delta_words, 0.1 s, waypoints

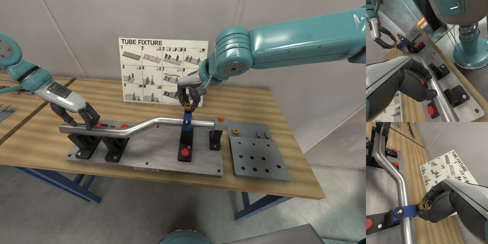R 19 307 350, 0 100 0, -63 1 77, 20, tips 15 29 124, 21 65 125, 4 63 124. L -316 326 284, -17 99 1, -99 -17 2, 30, tips 15 -24 125, 24 -69 126, 6 -69 125. Base. Camera 1336, 0 74 67, 100 0 0

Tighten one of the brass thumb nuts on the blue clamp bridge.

R left 2 away 1 cw 24 close 15t503514496i499491497m500497499 L down 5 away 1 tipaway 0 open 4t500500500i501494501m500500500 B500501500
